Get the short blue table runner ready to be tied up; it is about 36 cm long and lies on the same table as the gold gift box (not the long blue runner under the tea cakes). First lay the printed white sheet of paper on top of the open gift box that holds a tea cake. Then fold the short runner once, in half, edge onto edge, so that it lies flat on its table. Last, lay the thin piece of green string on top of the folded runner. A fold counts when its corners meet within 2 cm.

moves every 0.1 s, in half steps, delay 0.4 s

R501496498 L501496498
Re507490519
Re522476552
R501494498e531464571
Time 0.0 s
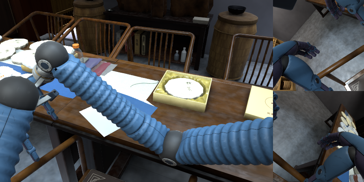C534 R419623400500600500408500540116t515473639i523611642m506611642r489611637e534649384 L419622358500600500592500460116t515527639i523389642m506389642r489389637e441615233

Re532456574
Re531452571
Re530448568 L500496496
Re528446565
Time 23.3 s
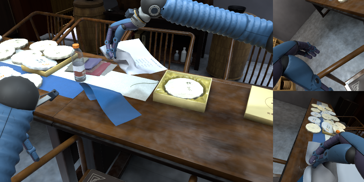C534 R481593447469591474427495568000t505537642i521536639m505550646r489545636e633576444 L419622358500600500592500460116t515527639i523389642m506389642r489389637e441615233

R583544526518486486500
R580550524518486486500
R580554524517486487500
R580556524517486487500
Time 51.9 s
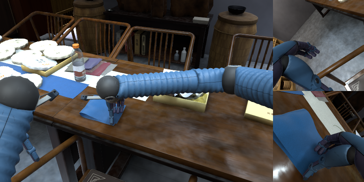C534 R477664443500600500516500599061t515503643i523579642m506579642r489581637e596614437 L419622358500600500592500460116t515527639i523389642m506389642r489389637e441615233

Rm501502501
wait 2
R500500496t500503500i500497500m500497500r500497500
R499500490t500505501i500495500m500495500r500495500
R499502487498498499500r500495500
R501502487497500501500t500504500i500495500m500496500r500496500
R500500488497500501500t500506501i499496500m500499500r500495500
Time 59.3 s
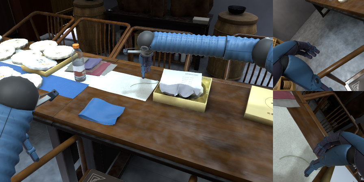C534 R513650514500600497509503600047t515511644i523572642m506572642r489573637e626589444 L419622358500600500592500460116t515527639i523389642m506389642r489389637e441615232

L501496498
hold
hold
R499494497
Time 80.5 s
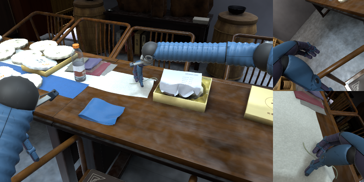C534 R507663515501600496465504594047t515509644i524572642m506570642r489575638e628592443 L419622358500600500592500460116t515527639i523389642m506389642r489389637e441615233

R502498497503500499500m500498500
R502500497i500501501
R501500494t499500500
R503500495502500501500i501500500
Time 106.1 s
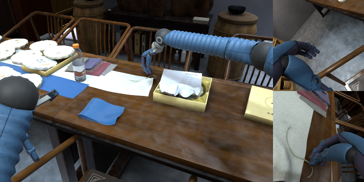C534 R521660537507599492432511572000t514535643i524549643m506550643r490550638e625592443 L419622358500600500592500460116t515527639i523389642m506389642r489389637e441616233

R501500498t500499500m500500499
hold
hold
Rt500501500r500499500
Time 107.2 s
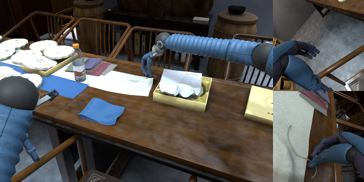C534 R521664537506600493433509574008t515531644i523554642m506554642r490554638e627592443 L419622358500600500592500460116t515527639i523389642m506389642r489389637e441616233

Ri500496500m500495500r500495500
R499496497498500499500i500495500m500494499
Ri499495500m500494499
Ri499494500
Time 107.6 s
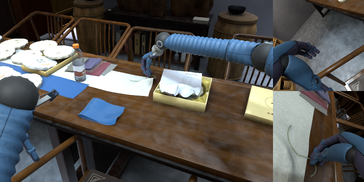C534 R521664537506600492433510574000t515538643i523550642m506548642r490547638e626593443 L419622358500600500592500460116t515527639i523389642m506389642r489389637e441616233

R502498497t500503500i499498499m499498499
Rt500506499i499497498m499497498
hold
hold
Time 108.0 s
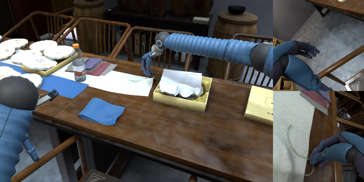C534 R521664537507599491433511574000t515539643i524547643m507545643r490542638e625593443 L419622358500600500592500460116t515527639i523389642m506389642r489389637e441616233

R502496497500498500500
R502496497500492500500
R502498497500488500500
R502496497500484500500
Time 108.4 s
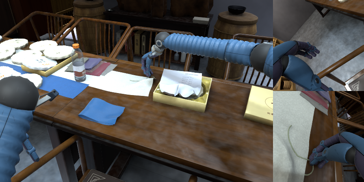C534 R521664537507599491433511573000t514539643i523546642m506544643r490542638e625593443 L419622358500600500592500460116t515527639i523389642m506389642r489389637e441616233

R505496496500480500500
R505496496500478500500
R505496496500478500500
R504498498500478500500
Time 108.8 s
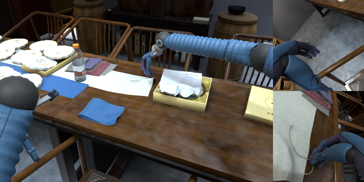C534 R521664537508599492430511570000t515539643i523546642m506544643r490542638e625593443 L419622358500600500592500460116t515527639i523389642m506389642r489389637e441616233

R504498498500478500500
R505496496500478500500
R503496495500478500500
R503498495500478500500
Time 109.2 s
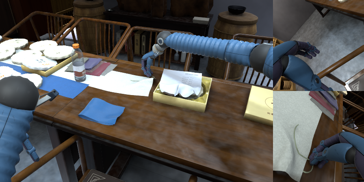C534 R522664536509599493420512558000t515539643i523547642m506545643r490542638e625594443 L419622358500600500592500460116t515527639i523389642m506389642r489389637e441616233

R505498496500478500500
R505496496500480500500
R504496498500484500500
R504496498501486498500
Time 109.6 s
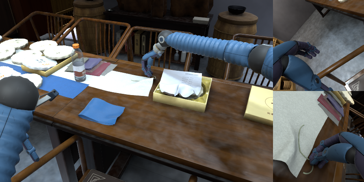C534 R523664536510599494411512544000t515539643i523546642m506545643r490542638e623595443 L419622358500600500592500460116t515527639i523389642m506389642r489389637e441616233

R502496497
R502496497500498500500
hold
hold
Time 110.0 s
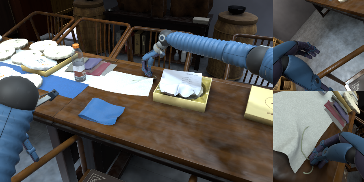C534 R523664536511599496406511531000t515539643i523546642m506545643r490542638e621596442 L419622358500600500592500460116t515527639i523389642m506389642r489389637e441616233

hold
R503496502500504500500
R511496509500510500500
R517496518502516501500
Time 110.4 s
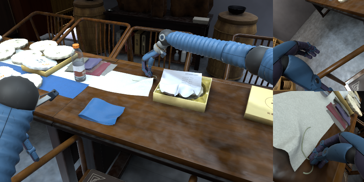C534 R523664536511599496405512527000t515539643i523546642m506545643r490542638e621596442 L419622358500600500592500460116t515527639i523389642m506389642r489389637e441616233

R523496524502520501500
R526496526500522500500
R527496529501524498500
R527496529503526499500
R528496527503524499500
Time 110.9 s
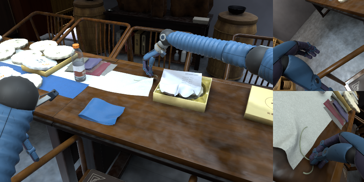C534 R525664539511599496407511534000t515539643i523546642m506545643r490542638e621596443 L419622358500600500592500460116t515527639i523389642m506389642r489389637e441616233

R530496524500520500500
R530496524500518500500
R532496525502514501500
R533496523503512499500
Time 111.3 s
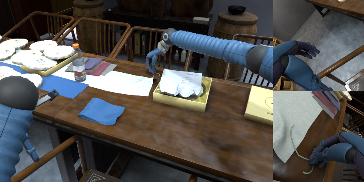C534 R530664545510599494414511550000t515539643i524546642m506545643r490542638e622595443 L419622358500600500592500460116t515527639i523389642m506389642r489389637e441616233

R534496521501512498500
R534496521500512500500
R532496520500510500500
R531496519501510498500
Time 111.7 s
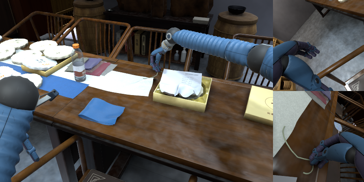C534 R536664551509599493421511561000t515539643i524546642m506545643r490542638e623594443 L419622358500600500592500460116t515527639i523389642m506389642r489389637e441616233

R527496514503508499500
R523496512502506501500
R516496508500504500500
hold
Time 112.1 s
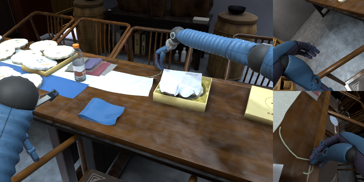C534 R543664556508599492427512567000t515540643i524546642m506545643r490542638e623594443 L419622358500600500592500460116t515527639i523389642m506389642r489389637e441616233

hold
R502494497t501504500i499497499
Rt500499501i499501500m500502499r500505500
R502492497t500491501i500507499m500508500r500512500
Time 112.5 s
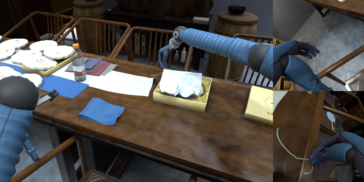C534 R548664560508599492430511571000t515539643i524546643m506545643r490542638e622594443 L419622358500600500592500460116t515527639i523389642m506389642r489389637e441616233

R501488494t500487501i501510500m500508500
R497488486502490501500t500488501i500508500m500508500r500509499
R493490477502480501500m500506499r500506500
R492492471502474501500t500498500
R491492469501472503500
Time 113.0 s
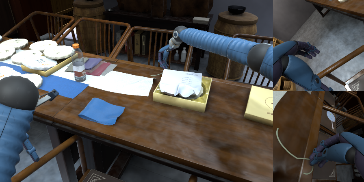C534 R548663560508599492430512571000t515538644i523549643m506547643r490547638e622594443 L419622358500600500592500460116t515527639i523389642m506389642r489389637e441616233

R492492471501472503500
R494492475501476503500
R496494483501486503500
hold
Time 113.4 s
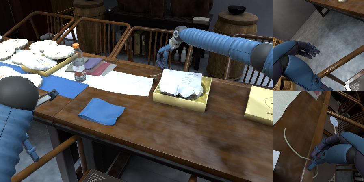C534 R546662556509599494422511562016t515526644i523557643m506556642r490557638e626593443 L419622358500600500592500460116t515527639i523389642m506389642r489389637e441616233

R500496496500500500500
hold
hold
R501498498
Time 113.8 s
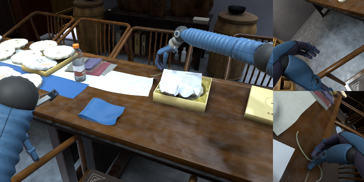C534 R544662552508600496413509548016t515526644i523557643m506557642r490558638e628593442 L419622358500600500592500460116t515527639i523389642m506389642r489389637e441616233

R500502500
R498504499
R498502499
hold
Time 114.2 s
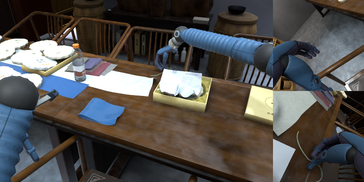C534 R544662552508600496413509548016t515526644i523557643m506557642r490558638e628593442 L419622358500600500592500460116t515527639i523389642m506389642r489389637e441616233

hold
Ri500502500
hold
Rt500502500i500499500m500499500r500498500
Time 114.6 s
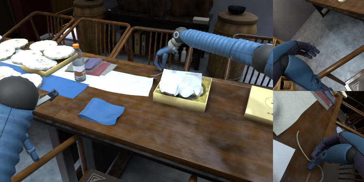C534 R544664552508600496413509548015t515526644i523556642m506557642r490558638e627594442 L419622358500600500592500460116t515527639i523389642m506389642r489389637e441616233

Rt500505500i500497501m500495500r500495500
Rr500494500
R502496497498500499500t500505499i500496500m500495500r500494500
Rt500504499i500495500m500495500r500494500
R500498496499500497500t500504499i500495500m500495500r500494500
R502496497t500505499i500496500m500495500
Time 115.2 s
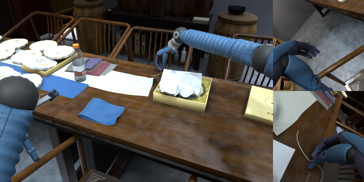C534 R544664552508600496413509548012t515528644i523555642m506556642r490556638e626594442 L419622358500600500592500460116t515527639i523389642m506389642r489389637e441616233

Rt500505499i500496500m500495500r500495500
R502498497t500505499i500495500m500495500r500495500
R502498497498500499500t500505499i500495500m500495500
Ri500494499
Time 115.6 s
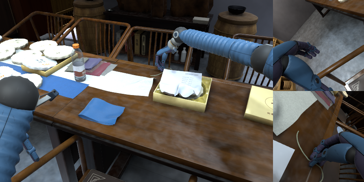C534 R544664552509599495413510548000t515535644i523549642m506549642r490548638e625595442 L419622358500600500592500460116t515527639i523389642m506389642r489389637e441616233

R500498496i499497498m500498498
R500498496501500498500t500506499m500498498
Ri498497498
R502496497i499497499
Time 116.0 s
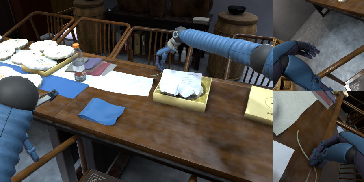C534 R544664552509599495413511548000t515537643i524546643m506545643r490542638e625595442 L419622358500600500592500460116t515527639i523389642m506389642r489389637e441616233

hold
R508496503500502500500
R512496507500504500500
R518496513
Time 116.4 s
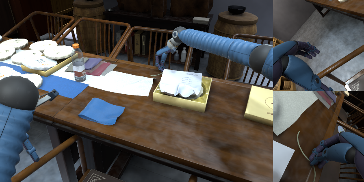C534 R544664552510599495413512548000t515538643i523545642m506544643r490542638e624595442 L419622358500600500592500460116t515527639i523389642m506389642r489389637e441616233

R521496515502504501500
R523496517502506501500
R521496515
R518496513500504500500
R514496508
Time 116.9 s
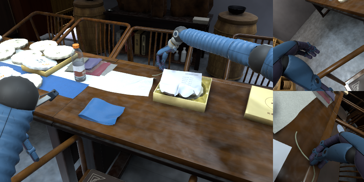C534 R546664554510599494414512549000t514538643i524546642m506544643r490542638e623595443 L419622358500600500592500460116t515527639i523389642m506389642r489389637e441616233

R510496504
hold
hold
hold
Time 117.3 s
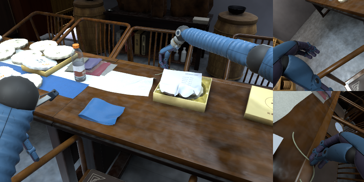C534 R549664558509599494415511552000t514538643i524546642m506544643r490542638e621595443 L419622358500600500592500460116t515527639i523389642m506389642r489389637e441616233

R500494496t501503500i499498499m500499499r500502500
R502494497t500497501i500504500m500505500r500508500
Rt500489501i501510500m500507498r500515501
Rt500487501i501511500m500507498r500511499
Ri501509500m500509500r500509499
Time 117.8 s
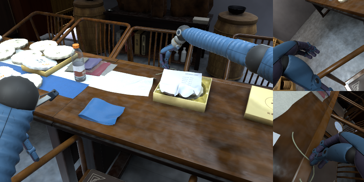C534 R550664559509599494416511552000t514538643i524546642m506545643r490542638e621595443 L419622358500600500592500460116t515527639i523389642m506389642r489389637e441616233

Ri499506500m500507501
Ri499505500
Ri498503500
hold
